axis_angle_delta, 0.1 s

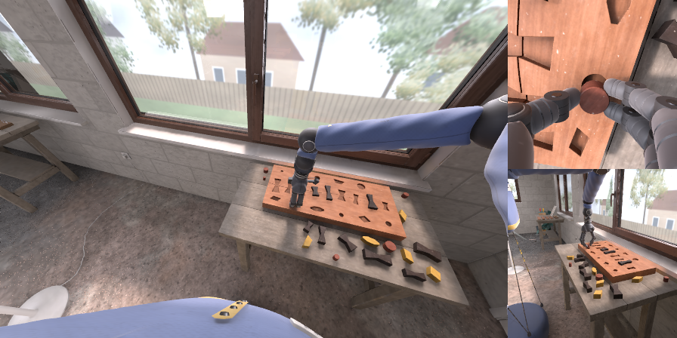R 672 -28 75, 0 0 -100, -98 -17 0, 26, tips 0 -25 176, 15 22 178, -15 25 178. Base. Camera 135 19 791, 68 21 -71, 29 -96 0

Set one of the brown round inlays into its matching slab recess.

position: 0.0 -0.1 0.0; rotation: 0.90 0.25 -0.35 0.8; gripper: 1.1; thumb: 0.0 1.0 -0.3; index: 0.0 -0.6 -0.2; middle: 0.0 -0.9 -0.3
base: 0.0 0.0 0.0
